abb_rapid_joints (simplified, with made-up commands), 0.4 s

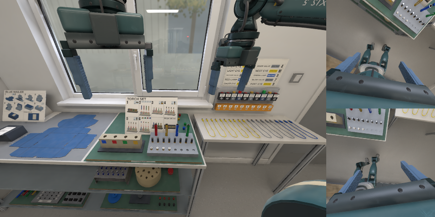R joints -14 131 37 94 -48 102 -153, 379 -335 500, 0 0 -100, 0 -100 0, 110. L joints 149 8 -108 78 -32 97 -116, 351 -8 541, 0 0 -100, 0 -100 0, 110. Torso joints 456. Base. Head -18 28. Camera 115 -26 612, 84 -27 -47, -31 -95 0
T_ROB_R: MoveAbsJ [-13.5,130.7,37.0,94.5,-48.4,101.9,-152.6], v10, fine, tool0;
T_ROB_R: g_MoveTo 110.0;
T_ROB_L: MoveAbsJ [149.2,7.7,-108.3,78.2,-31.8,97.1,-115.8], v10, fine, tool0;
T_ROB_L: g_MoveTo 110.0;
Set_torso [455.7];
Set_base [0.0,0.0,0.0];
Set_head [-18.0,28.3];

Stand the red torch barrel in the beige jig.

T_ROB_R: MoveAbsJ [-13.5,130.5,36.9,94.4,-48.4,102.0,-152.7], v400, fine, tool0;
T_ROB_L: MoveAbsJ [149.2,7.6,-108.2,78.0,-31.7,97.2,-115.7], v400, fine, tool0;
Set_base [78.2,-63.5,-11.1];
